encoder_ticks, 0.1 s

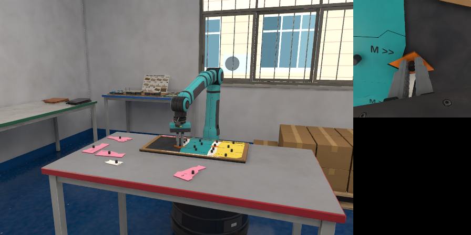R joints 9 -10 118 0 73 148, 532 -75 27, 0 0 -100, 39 -92 0, 10. Base. Camera 1852 340 477, -93 -31 -21, -31 95 0
2152,1931,3387,2049,2873,3728,10,0,0,2048

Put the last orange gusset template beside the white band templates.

2151,1931,3387,2050,2874,3730,28,0,0,2048
